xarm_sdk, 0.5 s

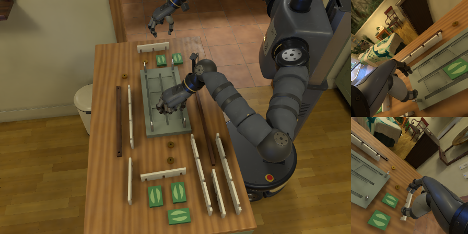R 573 -55 153, 0 0 -100, 96 28 0, 48, tips 15 15 124, 24 78 125, 6 78 125, -10 41 65, -22 39 60. L 469 341 109, 0 0 -100, -96 -27 0, 48, tips 15 -15 124, 24 -78 125, 6 -79 125, -10 -40 66, -21 -39 59. Base. Camera 365 1006 930, 9 -61 -79, -99 -14 0
right.set_servo_cartesian([573.2, -54.8, 153.2, -180.0, 0.0, 106.1])
right.set_gripper_position(425)
right.move_thumb(15.1, 15.1, 124.5)
right.move_index(23.6, 78.0, 125.4)
right.move_middle(6.2, 78.4, 125.3)
right.move_ring(-10.2, 40.7, 65.5)
right.move_little(-21.5, 38.9, 59.6)
left.set_servo_cartesian([468.6, 340.6, 108.9, -179.9, -0.3, -74.1])
left.set_gripper_position(428)
left.move_thumb(15.2, -15.2, 124.3)
left.move_index(24.1, -78.4, 125.3)
left.move_middle(6.4, -78.6, 125.4)
left.move_ring(-9.6, -40.2, 65.9)
left.move_little(-21.5, -38.9, 59.3)
base.move(0.0, 0.0, 0.0)

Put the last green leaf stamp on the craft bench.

right.set_servo_cartesian([573.4, -55.1, 153.1, -179.9, 0.0, 106.1])
right.set_gripper_position(424)
right.move_thumb(15.4, 14.7, 124.4)
right.move_index(23.6, 78.0, 125.3)
right.move_middle(6.1, 78.0, 125.2)
right.move_ring(-10.2, 40.7, 65.2)
right.move_little(-21.2, 38.9, 59.8)
left.set_servo_cartesian([494.7, 221.9, 81.1, -180.0, -0.3, -74.2])
left.set_gripper_position(430)
left.move_thumb(15.2, -15.0, 124.3)
left.move_index(24.1, -78.3, 125.3)
left.move_middle(6.4, -78.4, 125.4)
left.move_ring(-9.7, -40.2, 66.1)
left.move_little(-21.2, -39.4, 59.0)
